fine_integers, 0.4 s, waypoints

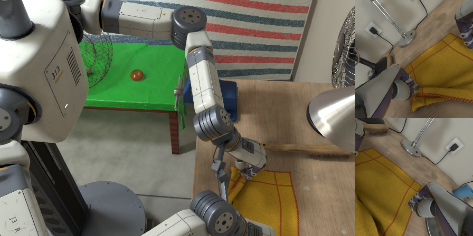R 615 -277 437, -1 0 -100, 100 3 -1, 0, tips 14 47 123, 22 52 126, 4 50 125, -13 51 122, -28 53 109. L 601 -80 440, -1 0 -100, -100 -2 1, 0, tips 12 -48 122, 20 -47 124, 4 -49 125, -13 -47 122, -28 -49 109. Base. Camera 508 -594 1252, -12 65 -75, 99 13 -4
61479,-27665,43684,-21837,-22491,175,0,1368,4748,12306,2211,5190,12609,374,5031,12539,-1255,5090,12208,-2800,5253,10935,60073,-8022,43966,22478,-21934,-127,0,1204,-4756,12232,1952,-4713,12449,355,-4920,12458,-1254,-4665,12198,-2793,-4860,10935,0,0,0

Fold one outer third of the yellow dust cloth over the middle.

60885,-27745,44084,-21800,-22410,289,0,1624,4926,12087,2045,4990,12395,339,5324,12403,-1255,5690,12208,-2800,5853,10935,59479,-8102,44366,22499,-21761,-214,0,1742,-6322,11496,1958,-3642,11962,459,-4379,12216,-1252,-4734,12195,-2780,-4936,10933,-60,-8,0
